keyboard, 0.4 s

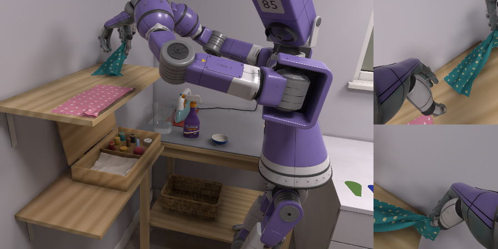R -253 198 1328, -31 95 8, -92 -32 23, 0, tips 12 38 125, 21 49 125, 5 51 126, -13 47 122. L -232 198 1092, -6 100 2, 97 7 -24, 50, tips 15 -14 125, 21 -79 125, 4 -79 125, -13 -80 121. Base. Camera 676, 2 40 92, 100 -6 0

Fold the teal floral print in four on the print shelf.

R> d27 f32 s2 k2 l8 L> x1
